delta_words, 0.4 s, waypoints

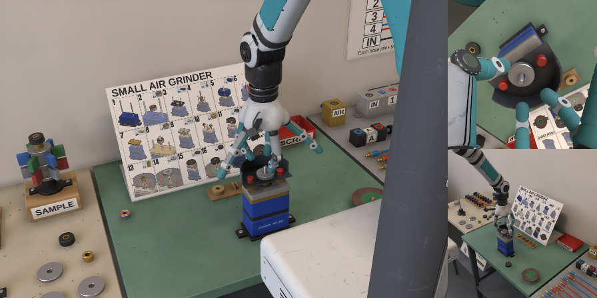R 58 577 883, 0 100 0, -35 0 94, 52, tips 0 -37 146, 112 -36 129, 19 26 146, -19 26 146, -112 -36 130. Base. Camera 775, -3 53 85, 100 5 0

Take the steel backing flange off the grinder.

R right 1 tipaway 0 close 20t500508497i498501502m497495498r504495498l502500501
